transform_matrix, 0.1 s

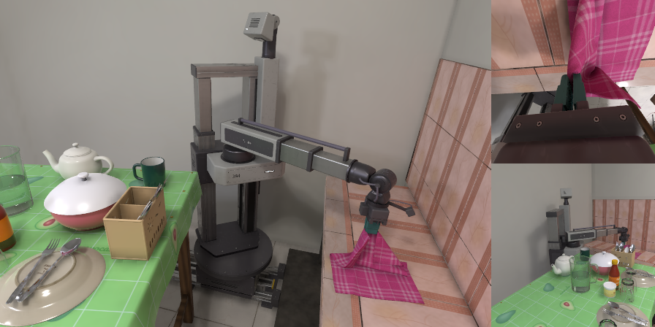R 611 288 124, 0 -1 -100, 88 -48 1, 6. Base. Camera 1224 -410 729, -85 32 -41, 35 94 3
matrix: 0.481 0.877 0.004 0.611 0.877 -0.481 -0.008 0.288 -0.005 0.007 -1.000 0.124; gripper: 0.006
base: 0.000 0.000 0.000

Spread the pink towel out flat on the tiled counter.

matrix: 0.480 0.877 -0.007 0.573 0.877 -0.480 -0.002 0.315 -0.005 -0.006 -1.000 0.124
